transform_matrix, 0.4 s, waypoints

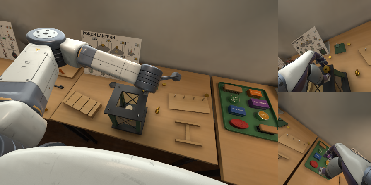R 416 -406 1107, 0 0 -100, 100 -2 0, 22, tips 15 21 124, 15 73 125, 6 43 74, -10 40 66, -21 40 59. L 462 76 985, 0 1 -100, -92 -39 0, 30, tips 15 -24 124, 23 -69 126, 6 -70 125, -10 -40 66, -21 -39 59. Base. Head 14 55. Camera 120 18 1454, 56 14 -82, 24 -97 0
right matrix: 0.022 1.000 0.003 0.416 1.000 -0.022 -0.001 -0.406 -0.001 0.003 -1.000 1.107; gripper: 0.022; thumb: 0.015 0.021 0.124; index: 0.015 0.073 0.125; middle: 0.006 0.043 0.074; ring: -0.010 0.040 0.066; little: -0.021 0.040 0.059
left matrix: 0.385 -0.923 0.002 0.462 -0.923 -0.385 0.005 0.076 -0.004 -0.004 -1.000 0.985; gripper: 0.030; thumb: 0.015 -0.024 0.124; index: 0.023 -0.069 0.126; middle: 0.006 -0.070 0.125; ring: -0.010 -0.040 0.066; little: -0.021 -0.039 0.059
base: 0.000 0.000 0.000
head: 0.240 0.961

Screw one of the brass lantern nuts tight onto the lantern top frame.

right matrix: 0.022 1.000 0.003 0.416 1.000 -0.022 -0.001 -0.407 0.000 0.003 -1.000 1.107; middle: 0.006 0.044 0.074; ring: -0.010 0.040 0.065; little: -0.021 0.040 0.060
left matrix: 0.384 -0.923 0.000 0.463 -0.923 -0.384 0.007 0.073 -0.007 -0.003 -1.000 0.984; index: 0.024 -0.069 0.126; little: -0.022 -0.040 0.059
